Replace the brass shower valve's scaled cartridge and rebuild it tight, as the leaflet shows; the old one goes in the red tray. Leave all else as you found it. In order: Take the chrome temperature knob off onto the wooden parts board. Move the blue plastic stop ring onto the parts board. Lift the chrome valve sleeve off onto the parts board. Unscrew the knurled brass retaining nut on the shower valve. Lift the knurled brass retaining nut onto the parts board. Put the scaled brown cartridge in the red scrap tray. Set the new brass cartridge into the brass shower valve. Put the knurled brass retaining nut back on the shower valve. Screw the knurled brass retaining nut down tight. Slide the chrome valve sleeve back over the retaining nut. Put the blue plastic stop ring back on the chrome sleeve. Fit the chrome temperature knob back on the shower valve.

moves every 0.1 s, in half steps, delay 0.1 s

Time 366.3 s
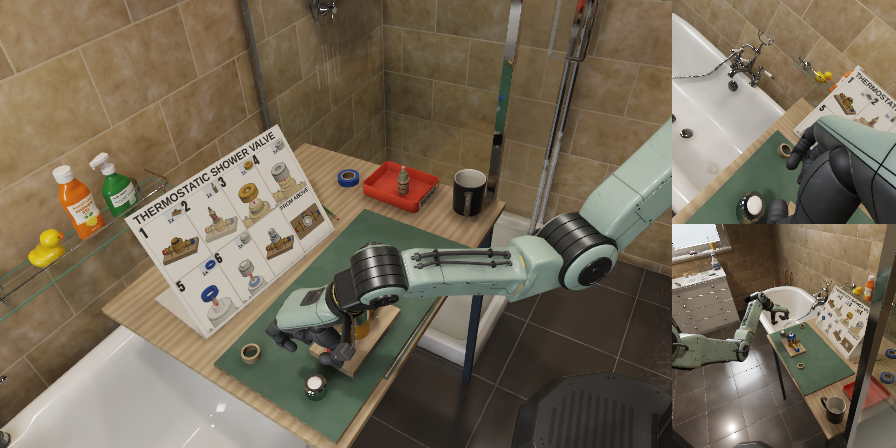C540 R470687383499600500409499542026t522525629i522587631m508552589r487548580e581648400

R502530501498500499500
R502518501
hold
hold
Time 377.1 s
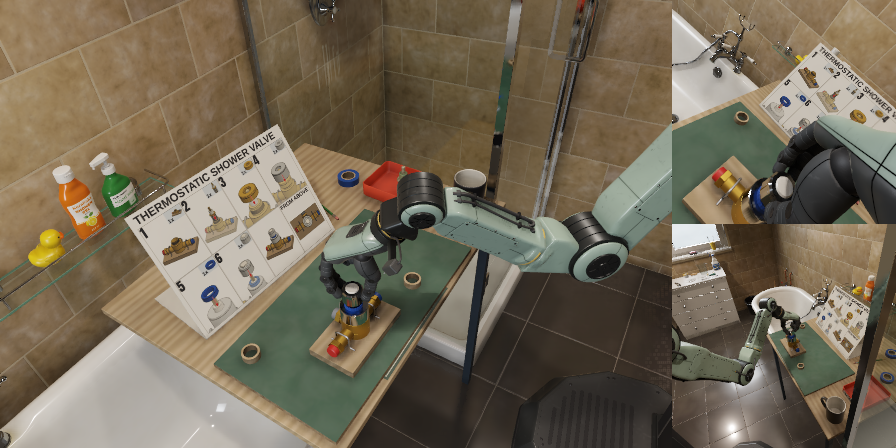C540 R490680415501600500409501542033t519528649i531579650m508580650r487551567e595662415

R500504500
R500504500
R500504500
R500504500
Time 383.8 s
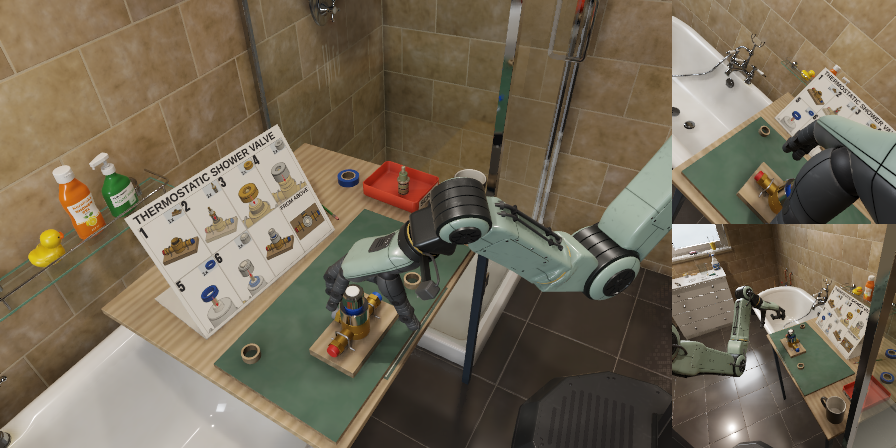C540 R499664387500600500409500542115t519487647i531625649m509625650r487548579e594659402

R522498440
R520498445
R516498451
R514498460
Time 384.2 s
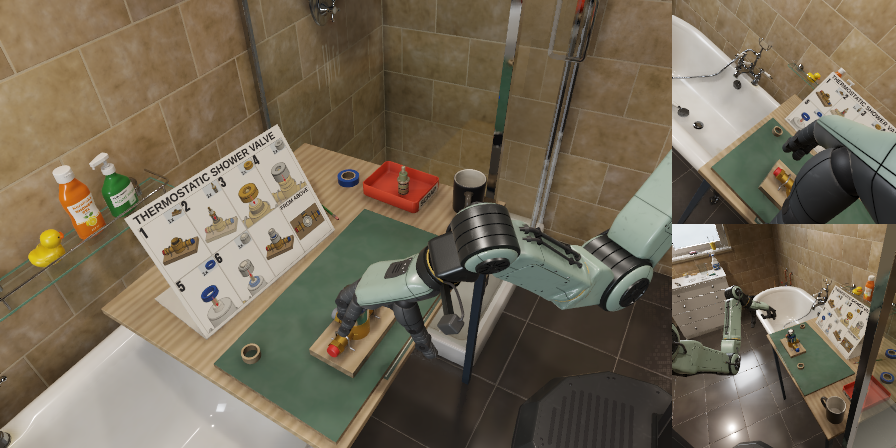C540 R504664374500600500409500542115t519487647i531625649m508625650r487548579e596658395

R511500470
R506500479
R503500488
R503500497
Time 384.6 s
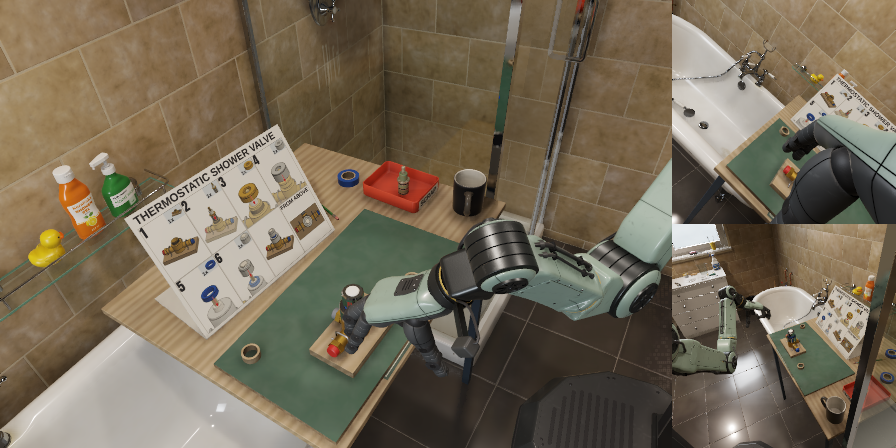C540 R506664367501600500409500542115t519487647i531625649m508625650r487548579e596657392

hold
R500500500
hold
hold
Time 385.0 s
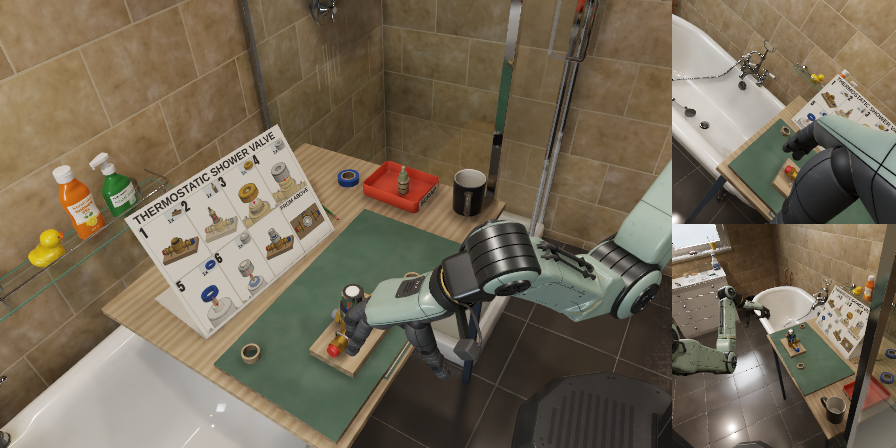C540 R506664366501600500409501542115t519487647i531625649m508625650r487548579e597657392

hold
hold
hold
hold
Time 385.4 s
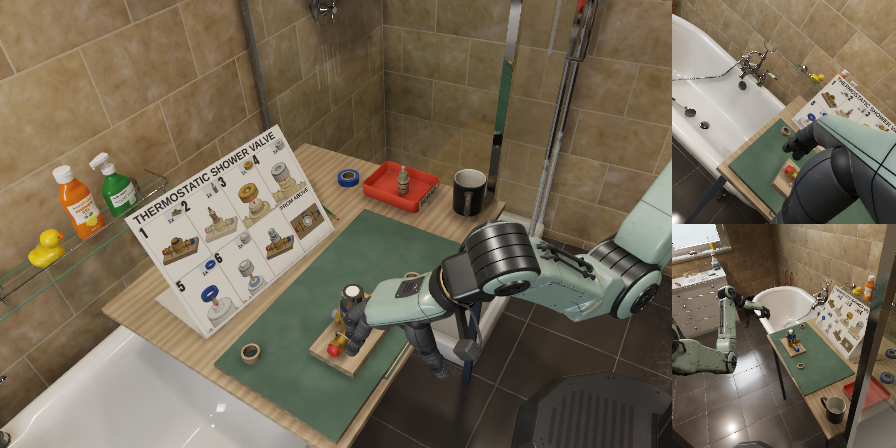C540 R506664366501600500409501542115t519487647i531625649m508625650r487548579e596657391

hold
hold
hold
hold
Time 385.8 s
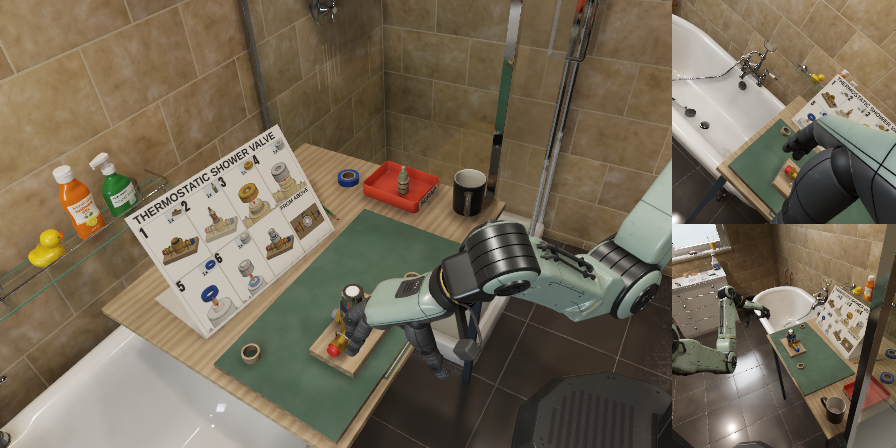C540 R506664366501600500409501542115t519487647i531625649m508625650r487548579e596657392

done
